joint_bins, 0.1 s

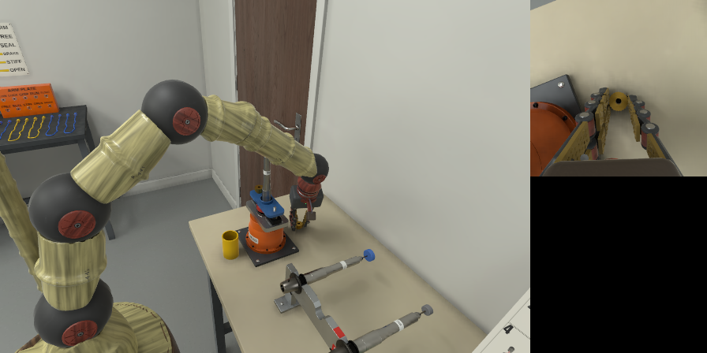R joints -2 14 32 81 25 45 -78, 674 107 850, 16 30 -94, 89 -45 0, 26. Torso joints 58. Camera 130 -501 1506, 47 72 -51, 84 -54 2

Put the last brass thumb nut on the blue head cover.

128 128 128 128 128 129 128 31 128
